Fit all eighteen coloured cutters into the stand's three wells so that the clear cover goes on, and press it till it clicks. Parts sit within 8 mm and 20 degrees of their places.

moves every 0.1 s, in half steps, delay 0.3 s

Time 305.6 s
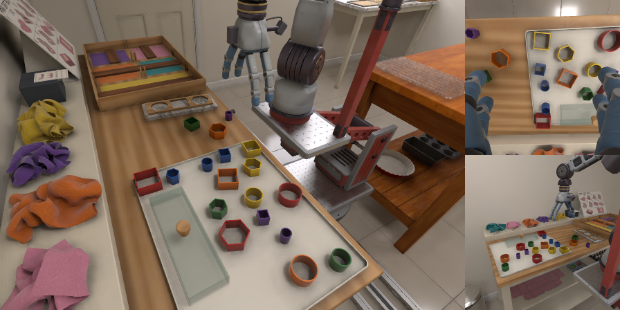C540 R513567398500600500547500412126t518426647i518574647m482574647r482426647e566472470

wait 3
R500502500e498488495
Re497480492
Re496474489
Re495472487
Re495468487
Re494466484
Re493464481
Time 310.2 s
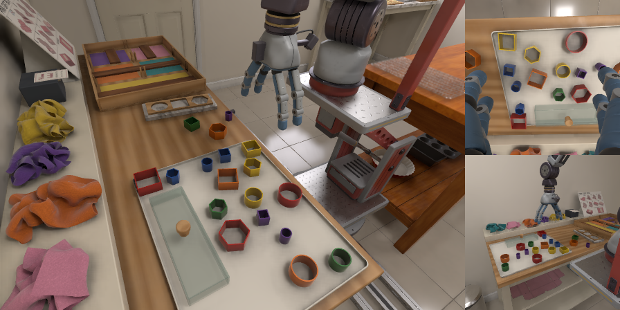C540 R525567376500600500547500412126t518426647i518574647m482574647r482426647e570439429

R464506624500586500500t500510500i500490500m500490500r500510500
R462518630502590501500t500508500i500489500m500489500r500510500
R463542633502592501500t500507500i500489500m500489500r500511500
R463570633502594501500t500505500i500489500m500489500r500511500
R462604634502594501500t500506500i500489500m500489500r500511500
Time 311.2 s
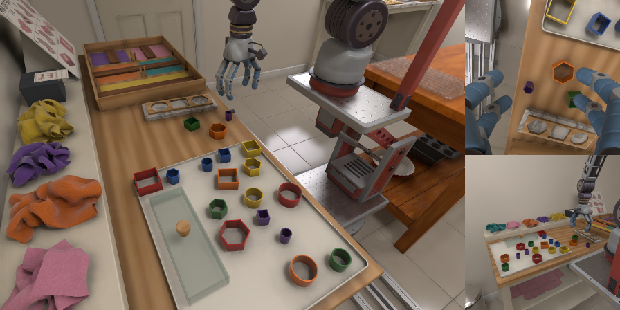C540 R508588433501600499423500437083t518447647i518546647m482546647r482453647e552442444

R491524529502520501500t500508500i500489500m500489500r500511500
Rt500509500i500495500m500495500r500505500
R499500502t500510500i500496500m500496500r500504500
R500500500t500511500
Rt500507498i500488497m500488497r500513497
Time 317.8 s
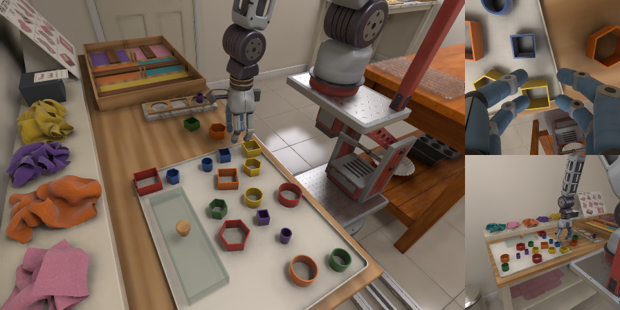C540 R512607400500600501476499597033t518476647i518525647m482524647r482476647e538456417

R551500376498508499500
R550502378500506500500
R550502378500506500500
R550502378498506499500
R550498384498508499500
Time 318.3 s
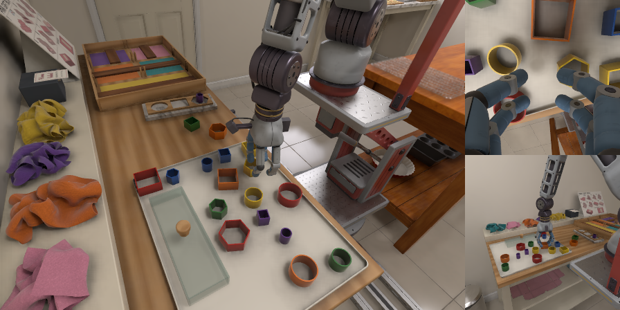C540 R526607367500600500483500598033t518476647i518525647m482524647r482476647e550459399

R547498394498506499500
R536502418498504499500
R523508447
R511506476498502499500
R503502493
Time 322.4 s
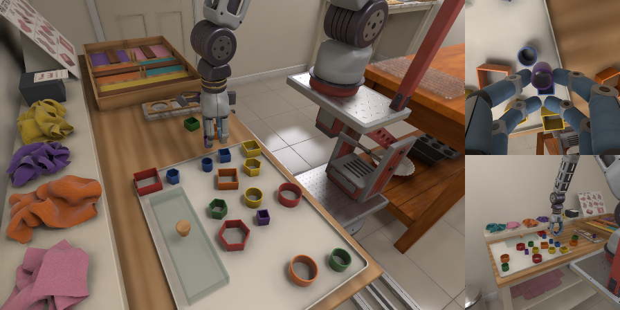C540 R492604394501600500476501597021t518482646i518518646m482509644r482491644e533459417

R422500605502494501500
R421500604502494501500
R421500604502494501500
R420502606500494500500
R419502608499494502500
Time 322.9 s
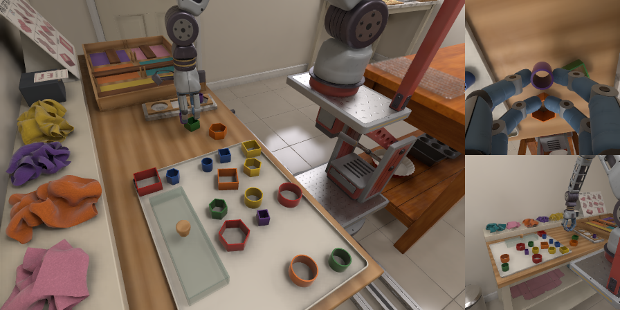C540 R471603422501600500471500596021t518482646i518518646m482509644r482491644e523461434

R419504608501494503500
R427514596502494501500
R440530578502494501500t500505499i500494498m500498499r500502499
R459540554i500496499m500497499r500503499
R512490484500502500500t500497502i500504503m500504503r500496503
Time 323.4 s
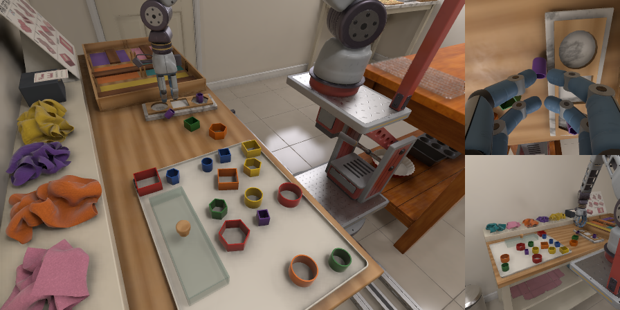C540 R450604450500600500465500594008t518487645i518511644m482509644r482491644e513469450

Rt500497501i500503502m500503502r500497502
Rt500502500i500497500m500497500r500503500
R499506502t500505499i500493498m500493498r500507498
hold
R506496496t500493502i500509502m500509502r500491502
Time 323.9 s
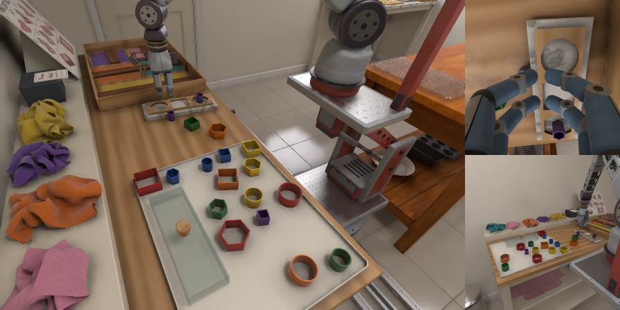C540 R447605454500600500464500593007t518487645i518511645m482511645r482489645e510472454

R524482487t500489502i500514503m500513502r500487502
R541472477t500487501i500516502m500515502r500485502
R551478471t500488500i500514501m500513501r500486501
R545490475t500489500i500513500m500512500r500488500
R525496485500500500500t500489500i500512500m500512500r500488500
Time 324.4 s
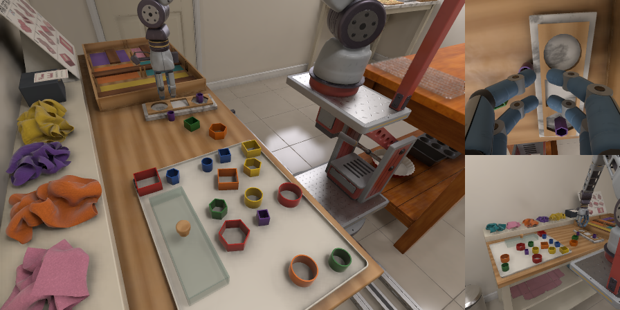C540 R449604453500600500465501594011t518485646i518513646m482513646r482487646e511470453

Rt500489500i500512500m500512500r500488500
R500502500t500489500i500512500m500512500r500488500
Rt500489500i500512500m500512500r500488500
Rt500489500i500512500m500512500r500488500
Rt500489500i500511500m500511500r500489500
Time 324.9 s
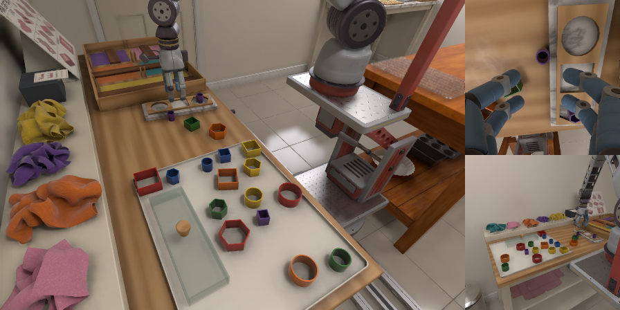C540 R457601448500600500465500594053t518465646i518534647m482534647r482466647e517464450

Rm500508500
hold
Rt500503500i500498500m500498500r500502500
R499500497504510500500t500507500i500494500m500494500r500506500
R498500495507522499500t500510500i500491500m500490500r500509500
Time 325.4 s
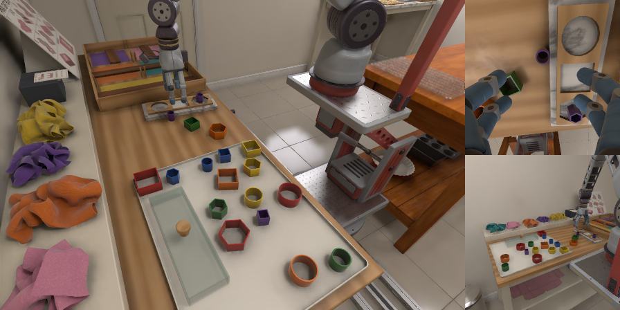C540 R457601448500600500465500594083t518450646i518549647m482549647r482451647e517465450

R498500490512544497500t500510500i500489500m500489500r500511500
R496500489519564493500t500507500i500488500m500488500r500512500
R493500486521574492500t500507500i500488500m500488500r500512500
R492502485519578491500t500508500i500488500m500488500r500512500
R493512486513580491500t500510500i500495500m500495500r500505500
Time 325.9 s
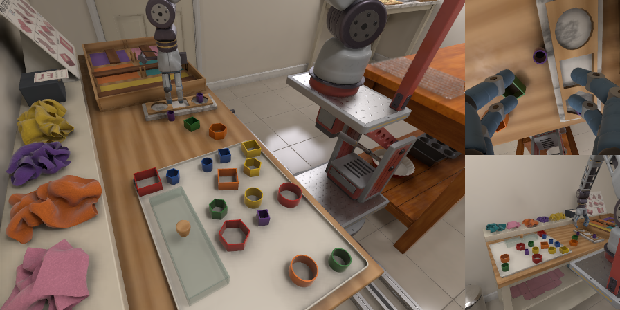C540 R457601447503600506487494599063t518461646i518540647m482539647r482460647e516465448

R494524489505574494500t500505500i500495500m500496500r500505500
R497530492502558496500t500505500m500498500
R498532495501538498500i500493499m500493499r500507499
R497522496500518500500t500501500i500499500m500499500r500501500
Rt500501500
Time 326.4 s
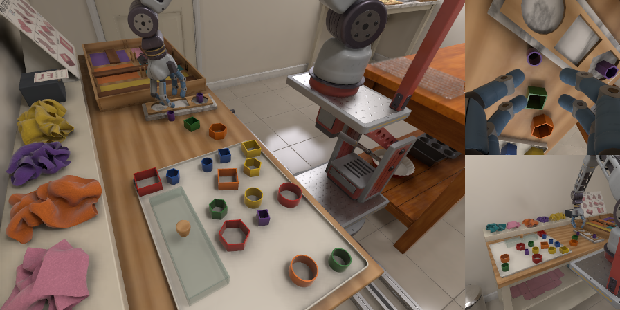C540 R456604444517598511551482584040t518472647i518528647m482528647r482473647e510473444

hold
R500500500500500500500
hold
R500500500499502502500t500499500
R498500499499510506500
R498502499497520512500
R499508497494534517500
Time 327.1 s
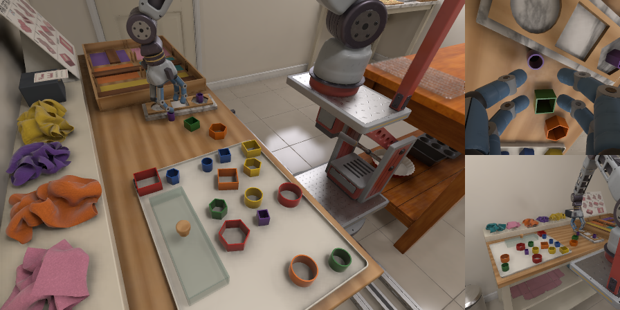C540 R455608443519598509561481577035t518475646i518526647m482526647r482475647e507476444

R497512496494542522500
R498520495495540520500
R500528496494532517500
R499540497497520512500
R498546499
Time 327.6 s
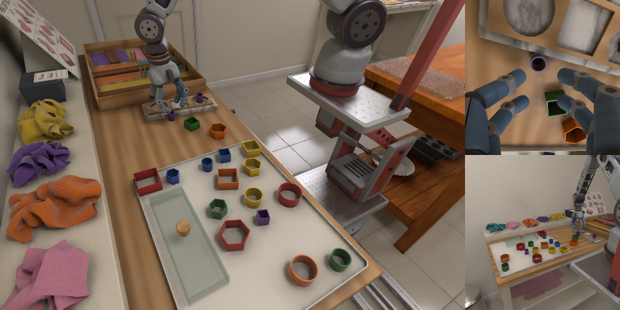C540 R455609443508600503579492561036t518474647i518526647m482526647r482475647e509473446

R498540499499502502500
R500524500t500501500i500499500m500498500r500501500
R502512501t500505500i500495500m500495500r500505500
R500506500t500508500i500492500m500492500r500508500
R500502500t500510500i500489500m500490500r500511500
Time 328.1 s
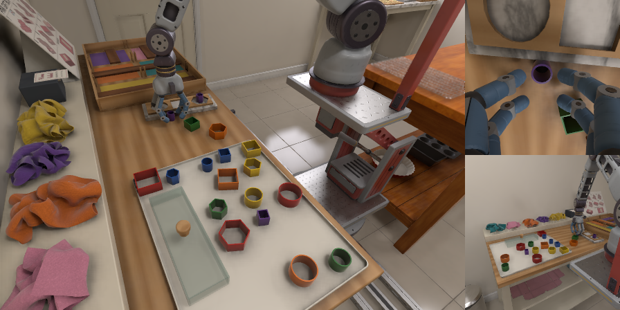C540 R454619442500600500588500548036t518474647i518526647m482526647r482475647e506477446

R500502500t500505500i500495500m500495500r500505500
Rt500499500i500500499m500495500r500505500
R500498500t500504499i500494498m500497499r500503499
R500486500t500508497i500489496m500492496r500508496
R499468502t500509497m500492496r500508496
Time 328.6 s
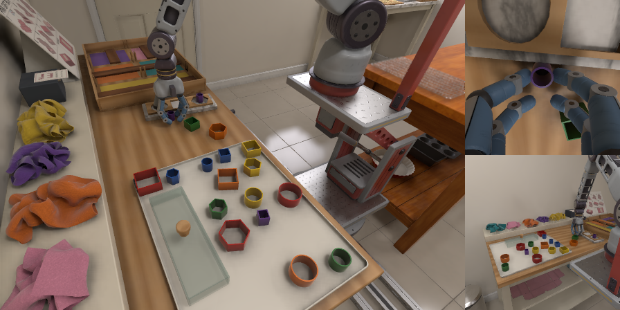C540 R454621442499600500588501548022t518481647i518519647m482517647r482484647e505478446

R498442504500496500500t500509497i500488496
R497424505501488498500
R493432515501468498500
R486456525500446500500m500499500r500501500
R480480533500428500500
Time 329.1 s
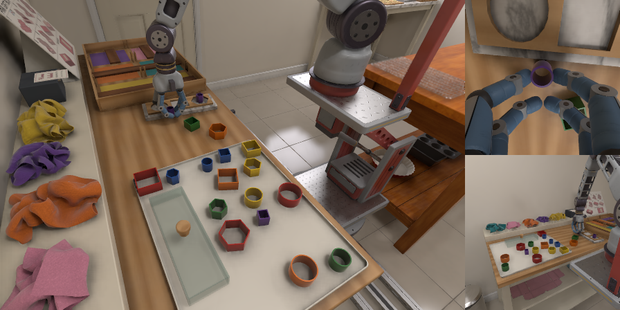C540 R454614442499600500587501549020t518482647i518518646m482508643r482492643e508474447

R477492536500418500500
R476500537500412500500
R477500540500412500500
R476502537500412500500
R478506538500414500500
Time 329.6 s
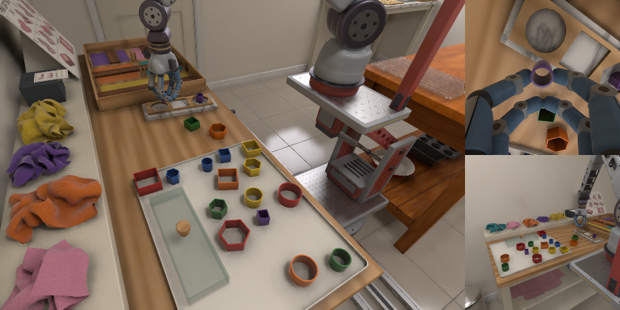C540 R450604449500600500552500585020t518482647i518518646m482508643r482493643e512469451

R481522531500426500500
R486538525502444501500
R490540513502466501500
R496534505500484500500
R499520502
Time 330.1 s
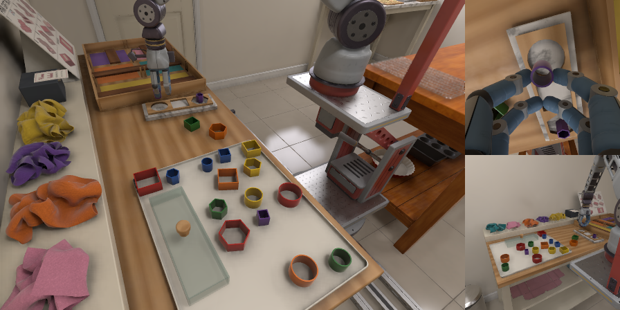C540 R444605459500600500478501598020t518482647i518518646m482508643r482493643e508474456

hold
hold
hold
R503512499497500505500
R504522500496500509500t500506498i500491498
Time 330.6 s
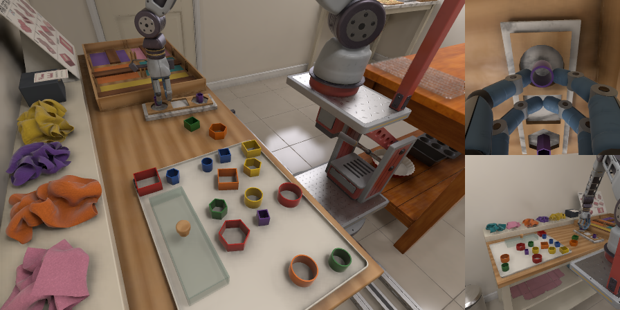C540 R443612460500600500463500593020t518482647i518518646m482508643r482493643e505478457

R504522502t500502499i500497499
R502514501t500499500i500501500m500501500r500499500
hold
R500502500t500499500m500502500r500498500
Rt500499500i500501500
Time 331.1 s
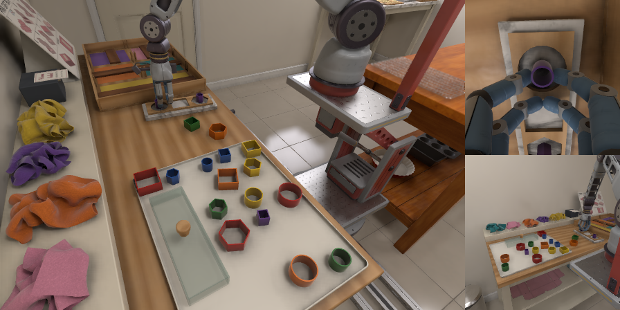C540 R443616460496600498463500593021t518482647i518519647m482508643r482493643e504479458

R500500500t500497500i500503500m500504500r500496500
R500498500t500494500i500507500m500511502r500489502
R500494500t500499500i500501500m500508503r500492503
R500480500t500498500i500503500m500510503r500490503
R503466499t500495500i500505500m500510502r500490502
R505458489t500493500i500507500m500511501r500489501
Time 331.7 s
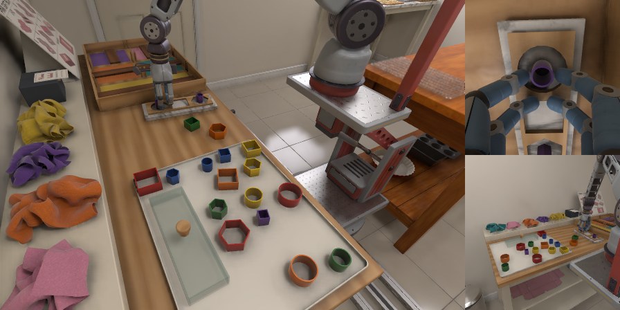C540 R444616460496600498463500593032t518476647i518524647m482515644r482485644e504479458

R510460474500498500500t500495500i500505500
R517474440500496500500i500502500r500495500
R525492408501492498500
R534500384501490498500
R539500375501490498500
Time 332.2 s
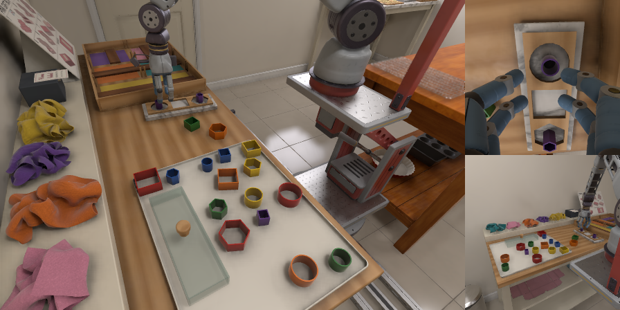C540 R445607457496600498462500593043t518470647i518530647m482528647r482472647e508474456

R540500371501492498500
R538502370501492498500
R541500369499490497500
R543500370499490497500
R543500370501490498500
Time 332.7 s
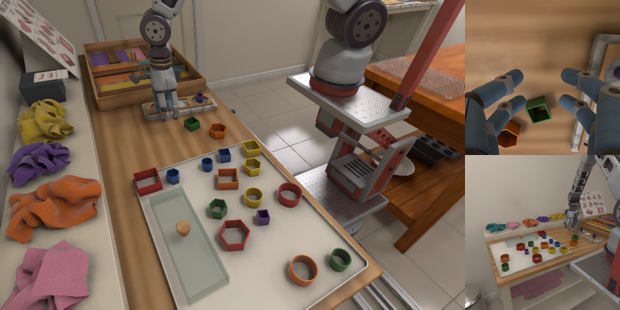C540 R453607428497600499456500590044t518470647i518530647m482529647r482471647e512470439

R540502371501490498500
R539502375499490497500
R535500386499492497500
R525502413500494500500
R517508444500496500500
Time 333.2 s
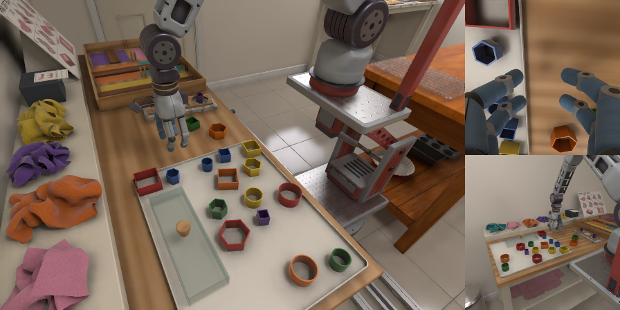C540 R465608391499600500447499585044t518470647i518530647m482529647r482471647e518471419

R508506473
hold
R500500500498500499500
hold
hold
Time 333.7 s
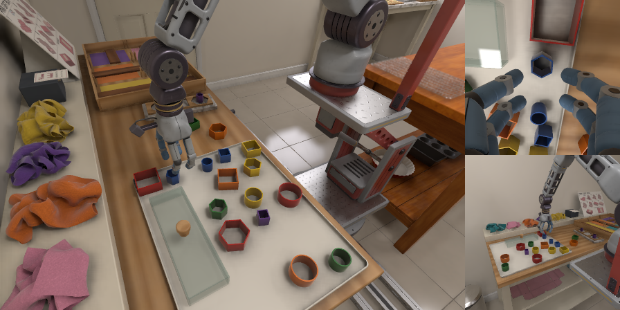C540 R471608374500600500444499583044t518470647i518530647m482529647r482471647e522474407

R500514500500504500500
R501530498500508500500
R501544498500508500500
R501544498
R500534500
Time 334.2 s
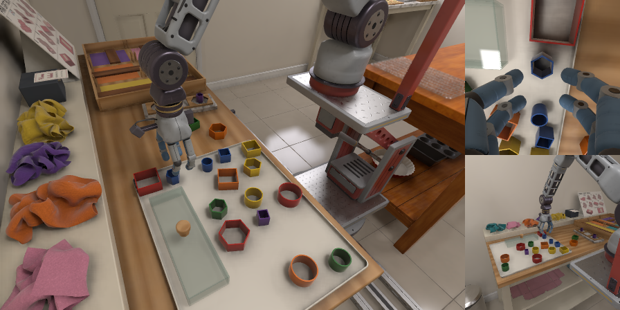C540 R471610374500600500445500584044t518470647i518530647m482529647r482471647e521474407

R500522500t500502500i500498500m500498500r500502500
R500512500t500506500i500494500m500494500r500505500
Rt500509500i500491500m500491500r500509500
Ri500489500r500511500
R500502500t500506500i500494500m500494500r500505500
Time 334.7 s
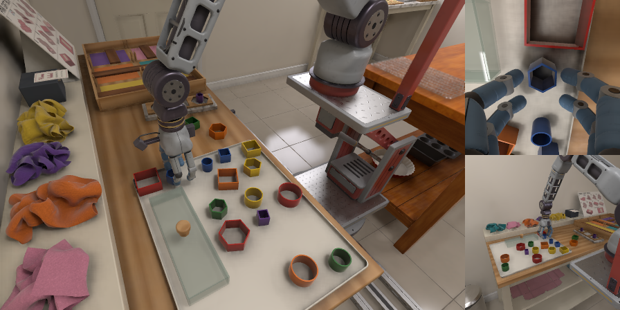C540 R471619374500600500447500585043t518471647i518530647m482529647r482471647e518480405

R500500500t500502500i500498500m500498500
R500496500t500505498i500493497m500495498r500504498
R502484501t500509497i500488496m500491497r500509497
R501468503t500511496i500484494m500488495r500512495
R500442509m500491497r500509497
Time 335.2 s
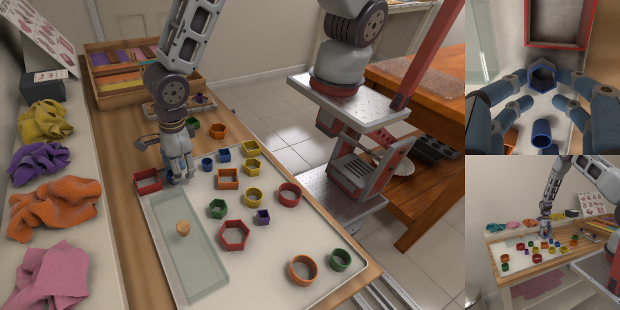C540 R471619374500600500447500585029t518478647i518523648m482520647r482480647e518481405

R500426520500502500500t500511496i500484495m500494498r500506498
R504436548r500502500
R505462579500504500500m500499500
R507484607501506498500
R510496621501506498500
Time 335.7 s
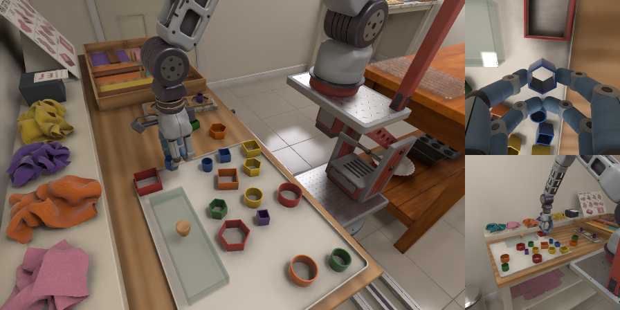C540 R471606377499600500448500585027t518479647i518522647m482507642r482493642e522473409

R511500629500506500500
R510498626500506500500
R510498626502506501500
R509500628502506501500
R509500628503506499500
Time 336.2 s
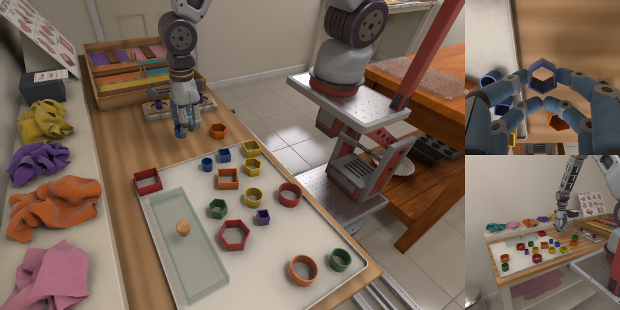C540 R473603407500600499452501588027t518479647i518522647m482507643r482492643e523463425

R509502628501508498500
R509502628500508500500
R509500628502506501500
R508500625502506501500
R510500621503506499500
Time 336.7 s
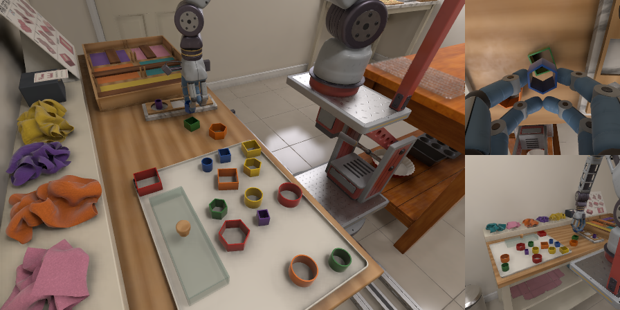C540 R476603440500600499458501591027t518479647i518522647m482507643r482492643e523459444

R510502602503504499500
R507504576502504501500
R504512544
R502516519
R501512503501500498500
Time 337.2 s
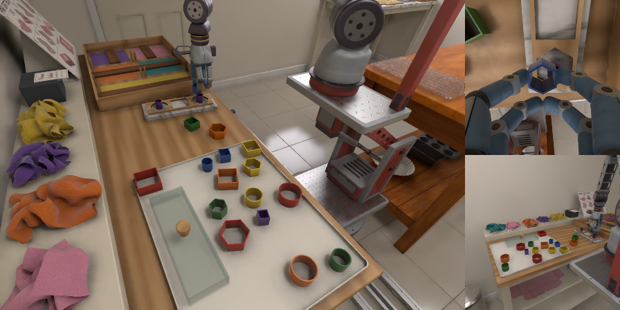C540 R478603469500600500462500592027t518479647i518522647m482507643r482492643e524458462

hold
hold
hold
R500510500500498500500
R501518498
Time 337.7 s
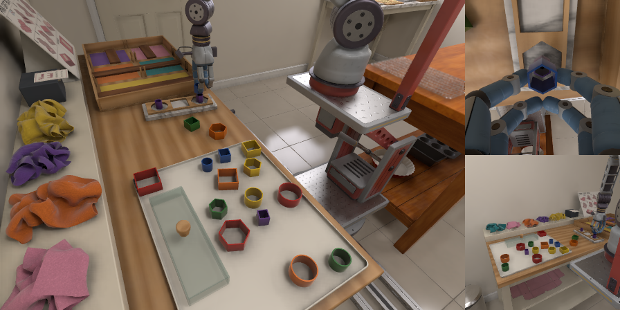C540 R479606474500600500463500593027t518479647i518522647m482507643r482492643e523460466

R500520500
R500514500
hold
hold
hold
R502512501
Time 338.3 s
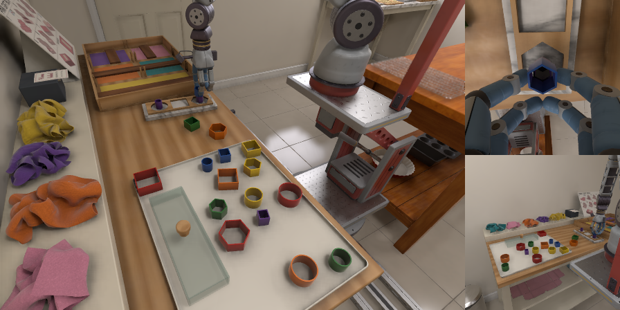C540 R479609474500600500462500593027t518479647i518522647m482507643r482492643e520462466

R502522501t500508498i500488497
R502528501t500503499i500496499
R500524500t500499500i500501500m500501500r500499500
R500520500
R500512500t500499500m500502500r500498500
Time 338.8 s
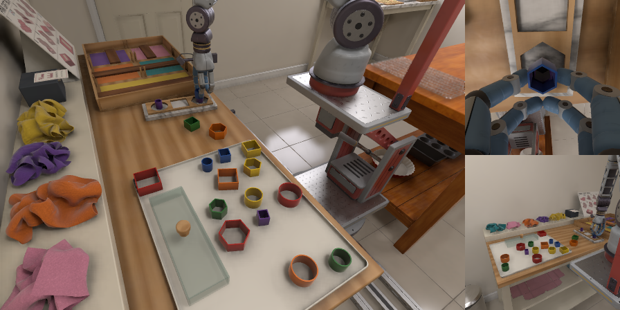C540 R479611474500600500462500593027t518479647i518522647m482507643r482492643e519464467

R500506500t500499500i500501500
R500504500t500497500i500503500m500504501r500496501
Rt500494500i500506500m500511502r500489502
R500496500t500494500m500516503r500485503
R500480500t500497500m500514503r500486503
